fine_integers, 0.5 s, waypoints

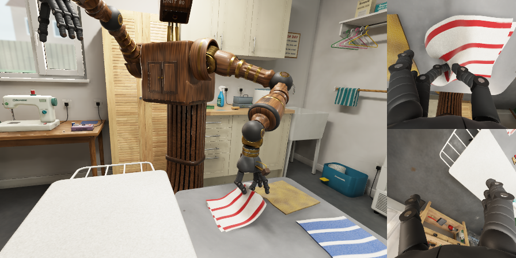R 676 14 1334, 0 0 -100, 0 100 0, 126, tips 0 -75 145, 23 74 147, 0 74 147, -23 74 147. L 341 536 816, 0 -1 -100, 73 -68 0, 0, tips 0 8 144, 23 -79 145, 0 -9 146, -23 -80 144. Camera 1038 668 1220, -86 -45 -24, -47 88 3
67588,1431,133444,-7,-31411,3,12610,0,-7531,14509,2303,7362,14674,0,7362,14674,-2303,7362,14674,34087,53635,81597,28797,12465,-70,0,0,843,14426,2303,-7852,14521,0,-881,14568,-2303,-8023,14413

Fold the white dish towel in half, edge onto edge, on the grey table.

67595,1437,133432,-8,-31413,2,12610,0,-7528,14510,2303,7360,14675,0,7360,14675,-2303,7360,14675,33276,55007,79489,29674,12850,-605,0,0,-629,13719,2303,-7840,14529,0,1369,13378,-2303,-7756,14500
